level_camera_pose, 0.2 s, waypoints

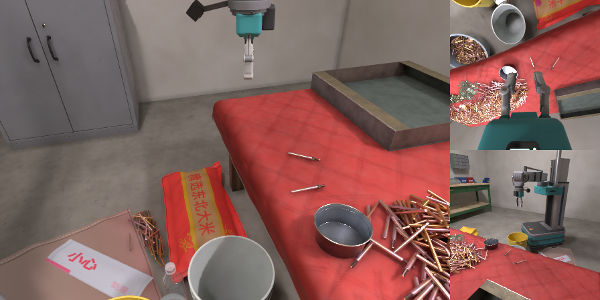R 37 189 541, 0 100 0, 8 0 100, 30. Camera 516, -2 56 83, 100 3 0
R509547385500600500508500600030

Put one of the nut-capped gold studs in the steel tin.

R520547387500600500500500600030
